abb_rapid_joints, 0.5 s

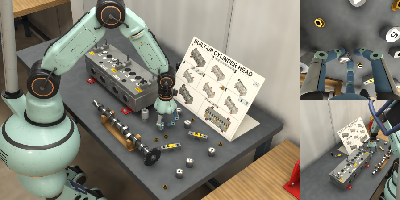R joints 33 32 111 10 30 56, 368 -257 842, 1 0 -100, -13 -99 0, 28, tips 0 -23 146, 16 10 145, -20 13 146. Torso joints 265. Base. Camera -476 -1208 1988, 49 61 -62, 79 -62 1
MoveAbsJ [33.2,32.2,110.9,9.8,29.9,56.3], vmax, fine, tool0;
g_MoveTo 28.1;
Set_thumb [0.0,-23.1,146.3];
Set_index [16.4,9.5,145.0];
Set_middle [-20.3,13.0,146.3];
Set_torso [264.7];
Set_base [0.0,0.0,0.0];

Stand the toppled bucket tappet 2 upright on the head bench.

g_MoveTo 9.0;
Set_thumb [0.0,-16.6,143.8];
Set_index [12.1,7.2,142.6];
Set_middle [-13.3,6.0,143.3];
